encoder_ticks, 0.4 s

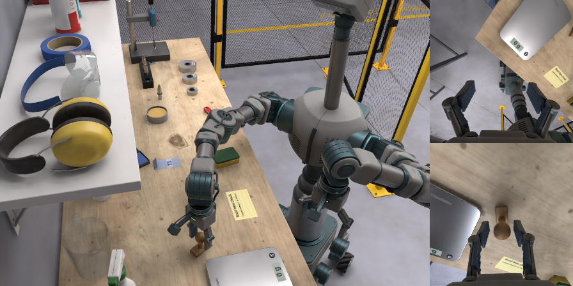R joints 120 4 -105 39 -68 96 -140, 672 -77 57, 0 0 -100, -12 -99 0, 49. L joints 134 32 -89 72 -68 116 -135, 543 209 219, 0 0 -100, 0 -100 0, 96. Torso joints 203. Camera 1238 383 1025, -62 -46 -64, -61 79 2
3413,2095,856,2489,1274,3145,461,49,3569,2411,1041,2866,1274,3363,516,96,203

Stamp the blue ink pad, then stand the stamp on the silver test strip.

3413,2096,856,2490,1274,3145,466,40,3569,2411,1041,2866,1274,3363,516,96,203
